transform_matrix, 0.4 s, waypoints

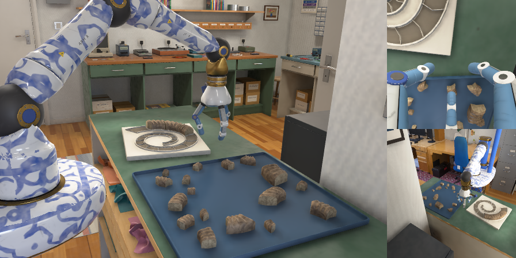R 589 170 86, 1 0 -100, 84 -54 1, 67, tips 0 -42 147, 36 21 147, -36 21 146. Base. Camera 104 -746 441, 39 87 -32, 91 -40 2
matrix: 0.542 0.840 0.007 0.589 0.840 -0.542 -0.001 0.170 0.003 0.006 -1.000 0.086; gripper: 0.067; thumb: 0.000 -0.042 0.147; index: 0.036 0.021 0.147; middle: -0.036 0.021 0.146
base: 0.000 0.000 0.000

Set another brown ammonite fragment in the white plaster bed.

matrix: 0.609 0.793 0.002 0.642 0.793 -0.609 -0.004 0.016 -0.002 0.004 -1.000 0.085; gripper: 0.068
